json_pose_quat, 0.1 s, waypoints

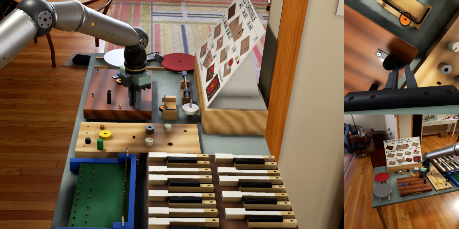R 513 483 827, -1 0 -100, 59 -81 0, 15. Base. Camera 544 -995 1673, 5 86 -51, 100 -3 5
{"arm": {"position": [0.513, 0.483, 0.827], "rotation": [0.002, 0.951, 0.309, -0.003], "gripper": 0.015}, "base": [0.000, 0.000, 0.000]}

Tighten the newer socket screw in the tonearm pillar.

{"arm": {"position": [0.517, 0.481, 0.827], "rotation": [0.002, 0.846, 0.534, -0.003], "gripper": 0.013}}
